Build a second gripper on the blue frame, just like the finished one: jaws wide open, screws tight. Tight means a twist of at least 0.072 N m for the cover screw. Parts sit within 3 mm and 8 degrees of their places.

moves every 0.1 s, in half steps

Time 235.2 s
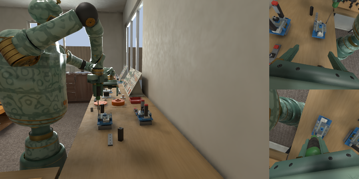C512 R449562484495600504563500578029e454464424 L457576543508571430401500489100e388523609

R499494501500386500500
R500498500499382501500
R500500500499382501500
R500498500500382500500
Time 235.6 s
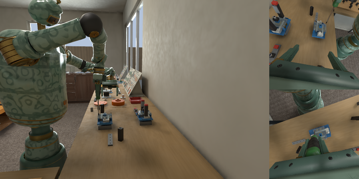C512 R449562484493600498481500598029e459474420 L457576543508571430401500489100e387523609

R499500499501380499500
R499500499500380500500
R499500499500382500500
R500498500500382500500
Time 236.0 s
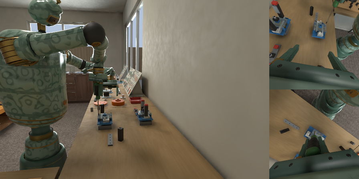C512 R449562484497600494412500548029e462483419 L457576543508571430401500489100e388523609

R500500500500382500500
R497500500500380500500
R497500500500380500500
R500500500500382500500
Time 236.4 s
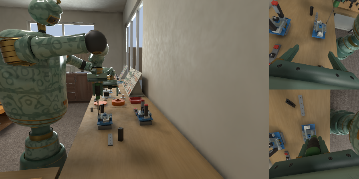C512 R449562484502600494408499462029e463491419 L457576543508571430401500489100e388523609

R501500501500382500500
R501500499500382500500e503550486
R501500499500382500500
R500500500500380500500
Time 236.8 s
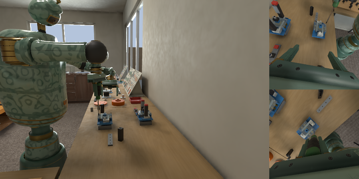C512 R449562484506600497470499405029e464501416 L457576543508571430401500489100e387523609

R499500501501380499500
R497498500501382499500e496552484
R499498499500382500500
R500500500500380500500
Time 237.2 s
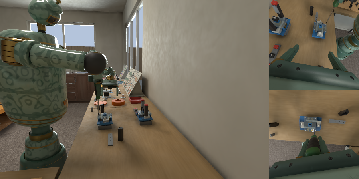C512 R449562484505600503555500416029e463511413 L457576543508571430401500489100e388523609

R500500500500380500500e489556489
R497500500500382500500
R497500500500382500500
R497500500500380500500e486548503
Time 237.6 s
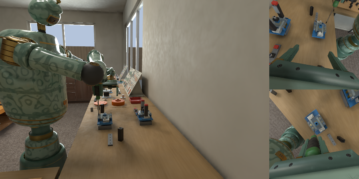C512 R449562484501600506599500489029e461522411 L457576543508571430401500489100e388523609

R497502500500380500500
R497504500500382500500
R499502501500412500500
R500500500500460500500
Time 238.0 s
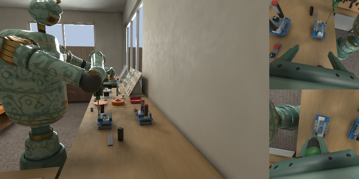C512 R449563484496600505582500558029e458530413 L457576543508571430401500489100e388523609

R499500499500490500500
hold
hold
R499504499
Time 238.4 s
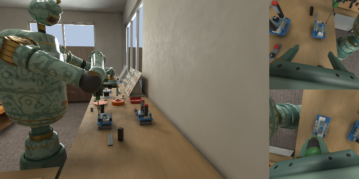C512 R449563484496600505581500559029e458531413 L457576543508571430401500489100e388523609

R497514497500502500500
R497514497500532500500e494512494
R499504499501576499500e504490493
R500500500500606500500
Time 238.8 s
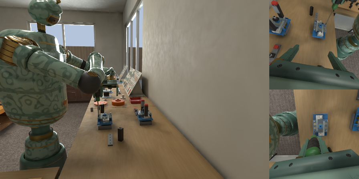C512 R448565484498600507593499536029e458531412 L457576543508571430401500489100e388523609

R501500501500616500500
R501500501500616500500e514460500
R500500500500616500500
R500500500500616500500
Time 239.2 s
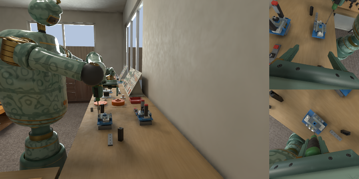C512 R449565484505600506583500444029e461522411 L457576543508571430401500489100e388523609

R500500500500614500500e511454511
R500502500499614501500
R499500499499616501500
R500500497500616500500
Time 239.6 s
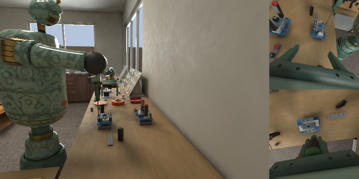C512 R449565484507600501512500401029e463511414 L457576543508571430401500489100e388523609

R500500497500614500500e506454514
R500500497500616500500
R500500497499616499500
R500500497497616500500e500460517
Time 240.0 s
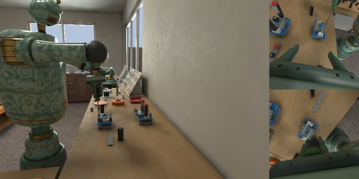C512 R449565484506600496433501426029e464501417 L457576543508571430401500489100e388523609

R500502497499616501500
R500500497500614500500
R500500497499614499500
R499500499497616500500
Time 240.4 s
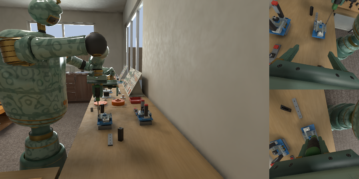C512 R449565484500600494400500502029e464493418 L457576543508571430401500489100e388523609

R499500499499616501500
R499500499500614500500e496470499
R499500499500614500500
R499500499499616501500
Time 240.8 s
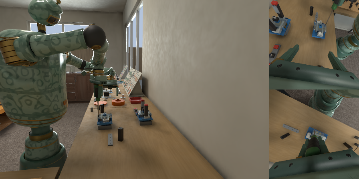C512 R449565484495600496436499577029e463486419 L457576543508571430401500489100e388523609

R499500501499616501500
R499500501497614500500
R499500501499614499500
R499500499500616500500
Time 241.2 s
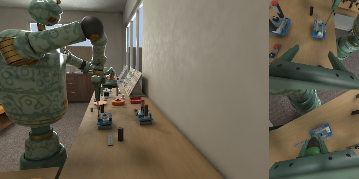C512 R448565484493600501505500600029e460477419 L457576543508571430401500489100e388523609

R499500499500616500500
R500500500500610500500
R499500501499604501500
R500500500499586501500e459432550
